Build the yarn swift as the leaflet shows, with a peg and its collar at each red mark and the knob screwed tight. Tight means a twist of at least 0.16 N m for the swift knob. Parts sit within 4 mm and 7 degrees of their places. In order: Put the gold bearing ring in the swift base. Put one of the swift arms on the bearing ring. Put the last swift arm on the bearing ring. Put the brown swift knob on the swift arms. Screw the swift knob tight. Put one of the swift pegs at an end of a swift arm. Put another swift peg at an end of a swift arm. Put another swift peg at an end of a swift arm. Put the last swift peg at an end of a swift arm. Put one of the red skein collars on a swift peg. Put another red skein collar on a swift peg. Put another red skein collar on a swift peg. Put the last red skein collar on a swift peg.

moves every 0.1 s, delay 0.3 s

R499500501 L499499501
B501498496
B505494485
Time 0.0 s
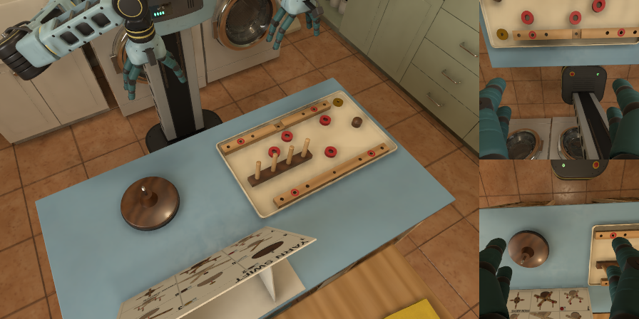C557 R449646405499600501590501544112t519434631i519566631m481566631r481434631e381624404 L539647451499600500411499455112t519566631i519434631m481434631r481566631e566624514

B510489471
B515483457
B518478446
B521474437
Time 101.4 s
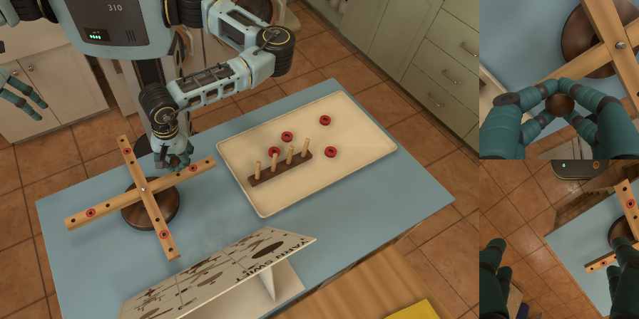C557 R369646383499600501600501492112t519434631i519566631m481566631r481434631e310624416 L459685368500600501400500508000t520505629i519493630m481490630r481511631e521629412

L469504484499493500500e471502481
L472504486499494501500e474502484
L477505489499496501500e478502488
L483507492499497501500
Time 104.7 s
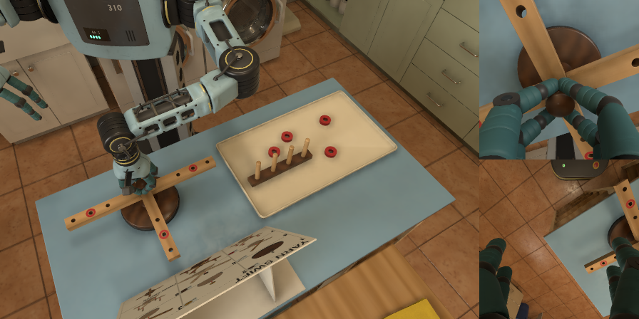C557 R369646383500600501600501492112t519434631i519566631m481566631r481434631e310624416 L438695358500600500400499491000t520505629i519493630m481490630r481511631e502633399

L500500501
L500501501
L500502501
L501502501
L501502501
L501502501
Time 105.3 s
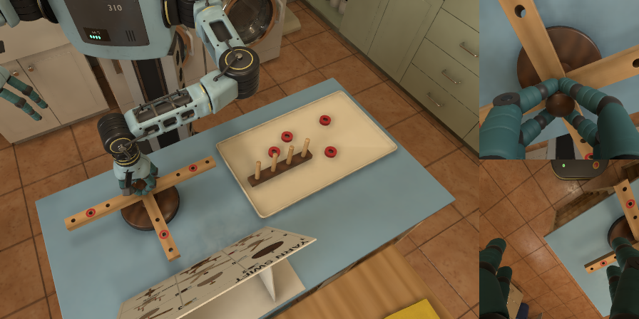C557 R369646383500600501600501492112t519434631i519566631m481566631r481434631e310624416 L438695358499600499400499491000t520505629i519493630m481490630r481511631e502633399

hold
Lt498494497i500513494m500512494r500485493
Li500512495m500511495r500486494
Lt499493497i500514493m500513494r500484493
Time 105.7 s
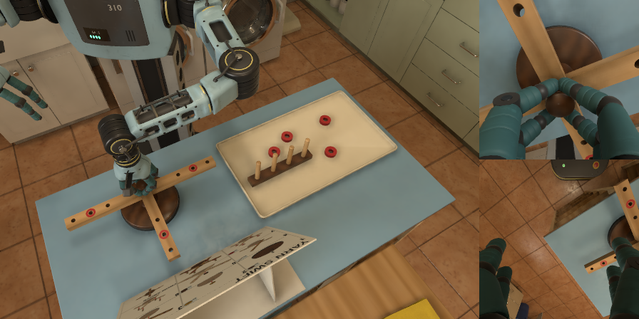C557 R369646383500600501600501492112t519434631i519566631m481566631r481434631e310624416 L438696358499600500400499491000t520505629i519493630m481491630r481511631e502633399

Lt499492496i500515492m500515493r500482492
Lt499491496i500517491m500517492r500481491
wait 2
L501500501500515500500
L501500501500531500500
L500500501500543500500
L500500501499548500500e500497500
L500500501499550500500
L500500501500550500500
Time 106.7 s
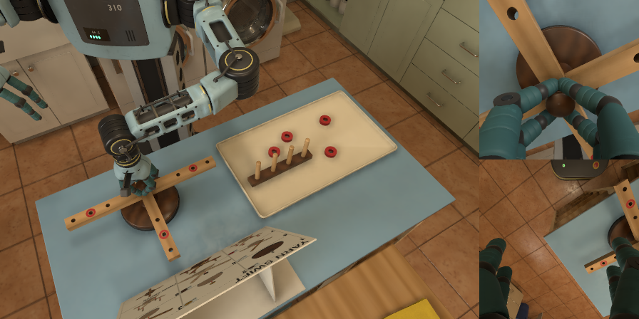C557 R369646383500600501600501492112t519434631i519566631m481566631r481434631e310624416 L438696358499600500401499510000t520505629i519493630m481491630r481511631e502634399

L500500501500551500500
L500500501500551500500
L500500501500551500500
L500500501500550500500e500498500
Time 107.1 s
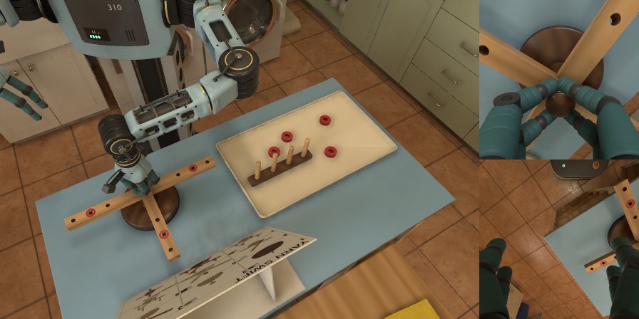C557 R369646383500600501600501492112t519434631i519566631m481566631r481434631e310624416 L438696358499600500416499554000t520505629i519493630m481491630r481511631e502633399

L500500501500550500500
L500500501500550500500
L500500501500551500500
L500500501500551500500
